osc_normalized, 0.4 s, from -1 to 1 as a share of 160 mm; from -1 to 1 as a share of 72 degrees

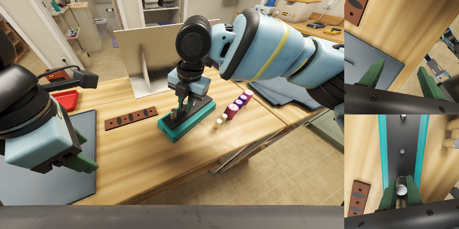R 493 -45 88, 0 0 -100, -55 -83 0, 19. L 307 184 146, 0 0 -100, -75 -66 0, 66. Base. Head 0 51. Camera 216 0 382, 63 0 -77, 0 -100 0

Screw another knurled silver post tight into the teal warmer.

[0.003, -0.001, -0.007, 0.001, -0.001, -0.631, 0.72, 0.000, 0.000, 0.000, 0.000, 0.000, 0.000, -0.20, 0.000, 0.000, 0.000, 0.000, 0.000]
